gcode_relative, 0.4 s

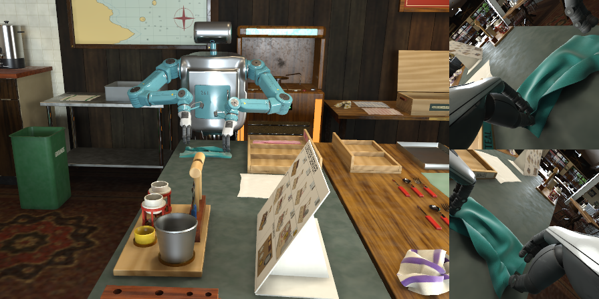R 498 -91 62, -4 3 -100, 100 5 -4, 37, tips 15 21 124, 21 72 125, 4 73 125. L 503 98 22, -5 -2 -100, -100 6 5, 0, tips 15 -40 126, 22 -55 127, 4 -51 127. Base. Camera 2459 190 601, -96 -5 -28, -5 100 1

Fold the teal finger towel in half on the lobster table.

T1 G91 G1 X0.0 Y0.0 Z0.0 A0.0 B0.0 C0.0 S36.5
T2 G91 G1 X1.3 Y-0.4 Z-1.1
T2 M100 (thumb) 0.9 -9.4 -4.2
T2 M100 (index) -1.4 6.4 -3.4
T2 M100 (middle) -0.3 3.3 -2.3
